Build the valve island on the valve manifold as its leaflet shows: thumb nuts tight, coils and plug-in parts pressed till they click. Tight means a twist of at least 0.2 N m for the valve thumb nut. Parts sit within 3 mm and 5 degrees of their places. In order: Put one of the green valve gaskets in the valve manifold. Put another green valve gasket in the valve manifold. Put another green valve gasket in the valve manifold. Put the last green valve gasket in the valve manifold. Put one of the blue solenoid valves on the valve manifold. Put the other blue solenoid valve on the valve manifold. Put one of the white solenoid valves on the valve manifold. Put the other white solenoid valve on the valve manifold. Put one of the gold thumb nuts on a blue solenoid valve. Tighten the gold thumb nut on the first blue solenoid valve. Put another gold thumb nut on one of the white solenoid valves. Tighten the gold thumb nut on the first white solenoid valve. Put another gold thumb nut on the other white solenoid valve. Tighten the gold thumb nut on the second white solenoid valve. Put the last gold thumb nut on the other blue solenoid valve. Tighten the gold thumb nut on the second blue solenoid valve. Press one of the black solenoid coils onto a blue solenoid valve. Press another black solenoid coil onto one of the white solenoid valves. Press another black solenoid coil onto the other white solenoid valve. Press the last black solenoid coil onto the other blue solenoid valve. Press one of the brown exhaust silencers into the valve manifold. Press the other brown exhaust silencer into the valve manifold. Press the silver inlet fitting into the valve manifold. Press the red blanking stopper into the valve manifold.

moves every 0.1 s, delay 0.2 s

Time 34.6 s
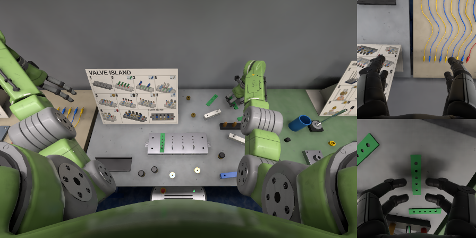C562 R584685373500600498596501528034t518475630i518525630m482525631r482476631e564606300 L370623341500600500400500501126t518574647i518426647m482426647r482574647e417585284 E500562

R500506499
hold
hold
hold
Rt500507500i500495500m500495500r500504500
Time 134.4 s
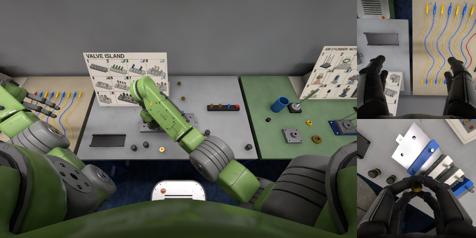C562 R469664330501600499569500572000t519495646i518506646m482506646r482495646e522605274 L356628325500600500400500501126t518574647i518426647m482426647r482574647e412591278 E500562

R498504501500495501500
R501503500t500511494i500482491m500483491r500517491
R501502499501499501500t500509495i500485493m500486493r500514493
R501501499
hold
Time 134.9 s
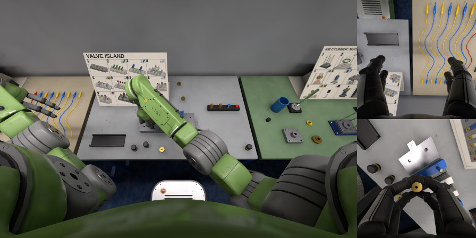C562 R465666333500600499551501586000t519495646i518506646m482506646r482495646e518604277 L356628325500600500400500501126t518574647i518426647m482426647r482574647e412591278 E500562

R501500499
hold
hold
hold
hold
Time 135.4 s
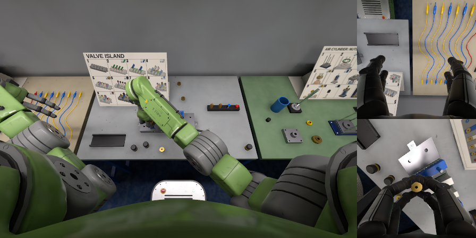C562 R465667333500600499550501587000t519495646i518505647m482506646r482495647e519604276 L356628325500600500400500501126t518574647i518426647m482426647r482574647e412591278 E500562

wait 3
R501499499500500499500
R501500500499500499500
R501501500
R501501500
R502502499
R502504499
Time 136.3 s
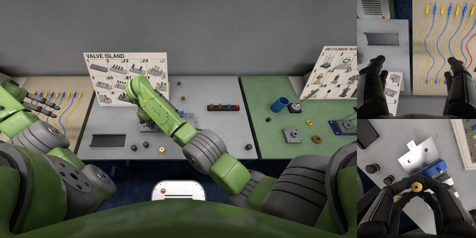C562 R465667334501600498550501587000t519495646i518505647m482506646r482495647e518604277 L356628325500600500400500501126t518574647i518426647m482426647r482574647e412591278 E500562

R501505499
R501504499
R501503499
hold
hold
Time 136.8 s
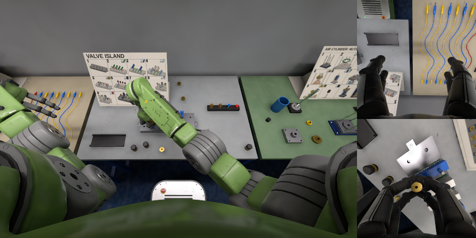C562 R465670334501600498550501587000t519495646i518505647m482506646r482495647e518605277 L356628325500600500400500501126t518574647i518426647m482426647r482574647e412591278 E500562

hold
R501500499500501500500t499515492i500477487m500478488r500522487
R501501499500504501500t499522488i500469480m500470481r500531480
R501502499500515501500t500522487i500468479m500469480
R501503499500527500500r500531480
R501501499500539500500t500523486i500467477m500467478r500533478
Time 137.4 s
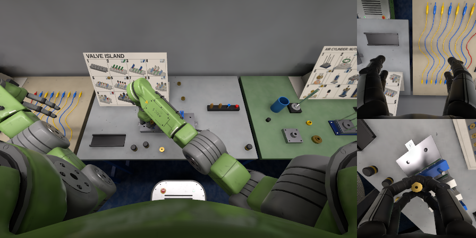C562 R465671334500600498555501584000t518495646i518505646m482505646r482495646e518606277 L356628325500600500400500501126t518574647i518426647m482426647r482574647e412591278 E500562

R501499499500547500500t500526484i500463474m500464474r500536474
R501500499500550500500t499526482i500462471m500461470r500539470
R501499499501550500500t499528481i500461469m500461470r500539469
R501499499501550500500i500460468m500462470
R501499499500551500500
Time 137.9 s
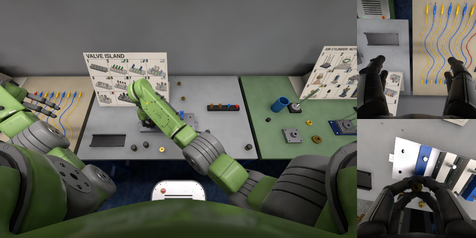C562 R465672334499600499598501518000t519497645i518503645m482503645r482497645e518610277 L356628325500600500400500501126t518574647i518426647m482426647r482574647e412591278 E500562

R501499499500551500500
R501499499500550500500
R501499499500550500500
R501499499500551500500r500539468
R502499499500551500500
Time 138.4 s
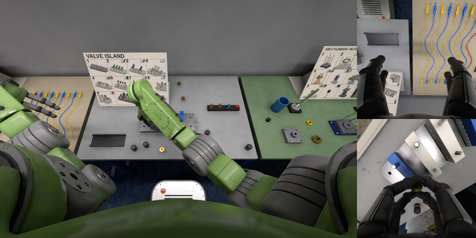C562 R465671334499600500572501430000t519497645i518504646m482503645r482497646e518614277 L356628325500600500400500501126t518574647i518426647m482426647r482574647e412591278 E500562

R502499499500550500500
R501499499500550500500
R502499499500551500500
R502499499500551500500i500458466
R501500499500551500500r500541467
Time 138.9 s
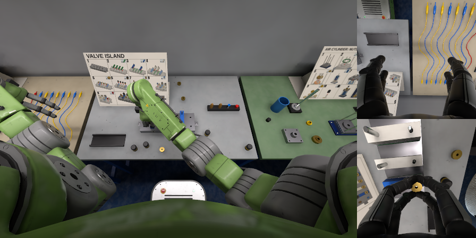C562 R465671334499600501484501401000t519497645i518505647m482503645r482496646e518618278 L356628325500600500400500501126t518574647i518426647m482426647r482574647e412591278 E500562

R501499499500550500500
R502499499500550500500
R502499499500551500500
R501499499500551500500
R501499499500551500500
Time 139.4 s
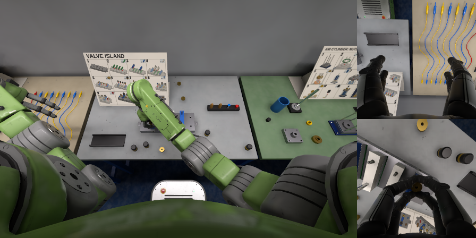C562 R465671334501600501410501457000t519499645i518504646m482502644r482495647e517621278 L356628325500600500400500501126t518574647i518426647m482426647r482574647e412591278 E500562

R501499499500551500500r500542466
R502499499500550501500
R501499499500550501500
R501499499500551500500r500543465
R501499499500550500500
